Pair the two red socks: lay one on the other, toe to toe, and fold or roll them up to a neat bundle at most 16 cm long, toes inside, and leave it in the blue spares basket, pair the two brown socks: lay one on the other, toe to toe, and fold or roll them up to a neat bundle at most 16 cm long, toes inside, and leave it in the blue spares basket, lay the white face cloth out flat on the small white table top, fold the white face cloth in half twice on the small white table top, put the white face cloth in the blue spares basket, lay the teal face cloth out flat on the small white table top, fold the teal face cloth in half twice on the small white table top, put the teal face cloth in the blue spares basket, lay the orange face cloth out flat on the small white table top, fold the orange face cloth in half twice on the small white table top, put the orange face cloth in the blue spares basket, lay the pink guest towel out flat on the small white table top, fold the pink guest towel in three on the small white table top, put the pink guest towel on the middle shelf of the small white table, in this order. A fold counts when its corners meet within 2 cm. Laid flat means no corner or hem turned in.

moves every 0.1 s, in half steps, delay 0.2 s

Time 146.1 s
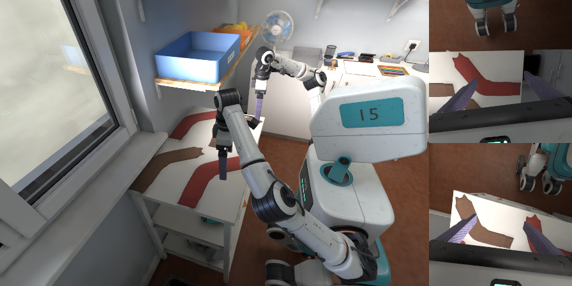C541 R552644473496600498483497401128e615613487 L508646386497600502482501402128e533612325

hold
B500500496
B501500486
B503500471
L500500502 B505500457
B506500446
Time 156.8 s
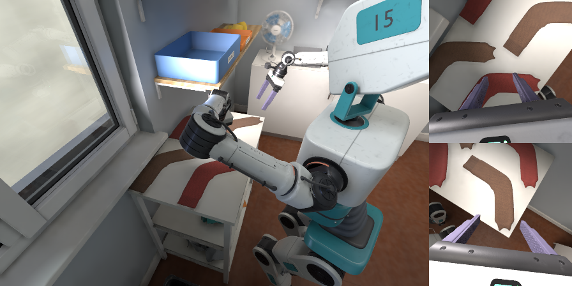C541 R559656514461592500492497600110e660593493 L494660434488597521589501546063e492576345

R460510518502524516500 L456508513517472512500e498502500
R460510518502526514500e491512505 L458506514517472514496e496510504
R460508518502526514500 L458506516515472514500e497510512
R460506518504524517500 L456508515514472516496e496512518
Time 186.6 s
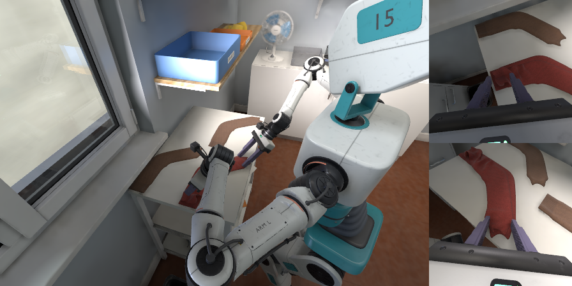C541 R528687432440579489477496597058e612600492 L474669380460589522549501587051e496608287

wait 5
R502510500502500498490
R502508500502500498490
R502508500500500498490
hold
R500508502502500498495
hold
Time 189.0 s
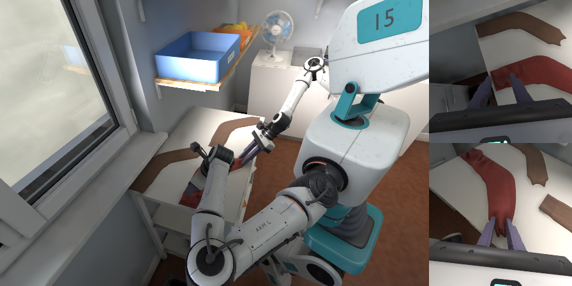C541 R528687432440579488476496597019e613601493 L474669380460589522549501587051e496608287

hold
hold
hold
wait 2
R500510502500500498493
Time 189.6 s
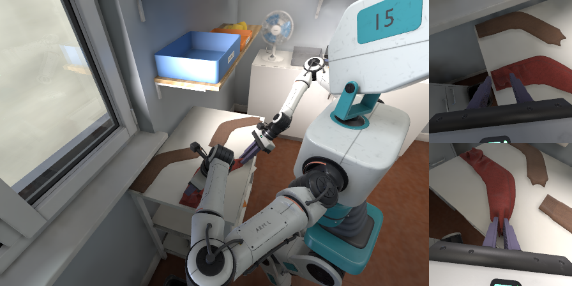C541 R528687432440579489476496597015e613601493 L474669380460589522549500587051e496608287

R502508502500500498493
hold
hold
hold
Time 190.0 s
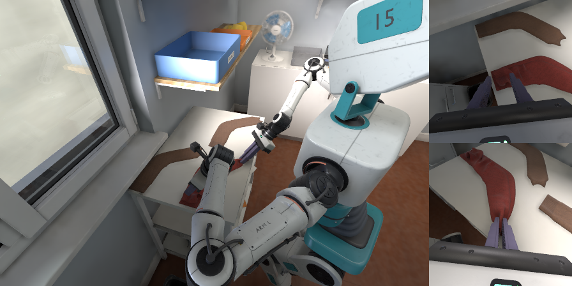C541 R528687432440579488476496597008e613601493 L474669380460589522549501587051e496608287

hold
hold
hold
hold
R500510502
hold
R502508502
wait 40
R498496502500502498500
R494482499
R488466495
R487456495
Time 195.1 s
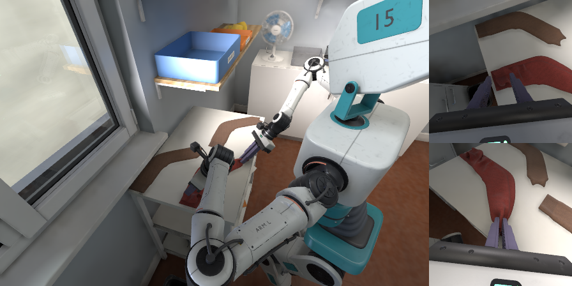C541 R528686432440579489477496597008e613601492 L474669380460589522549501587051e496608287

R483456494e490452481
R477460493500502498500
R473464493501500494500
R470464495503500492500
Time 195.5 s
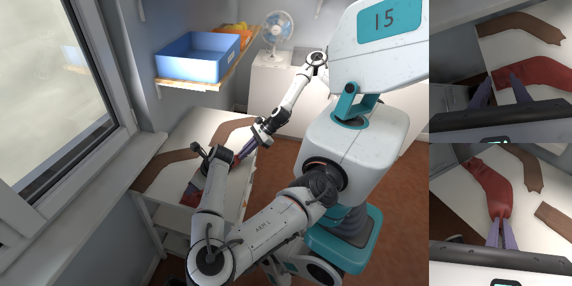C541 R525678431440579489477496597008e611592490 L474669380460589522549501587051e496608287

R468466495503500490500
R467470492503500490500
R461478492503500490500e468468462
R459484490503500490500e464482464
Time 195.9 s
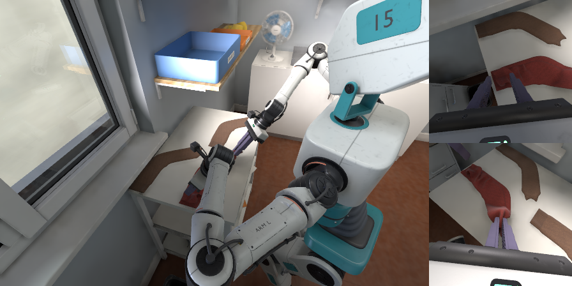C541 R518670430445583491477496597008e606581483 L474669380460589522549501587051e496608287

R457488489503500488500e463496470
R459490488501500488500e461508474
R459494488501500490500
R459498490503500490500
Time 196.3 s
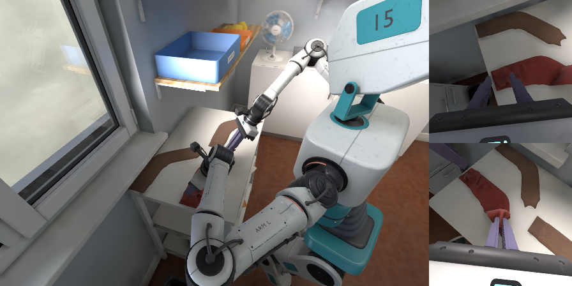C541 R509666428452587493477496597008e598577475 L474669380460589522549501587051e496608287

R459506490503500488500
R461510490503500490500
R465520490503500492500
R467530490503500492500
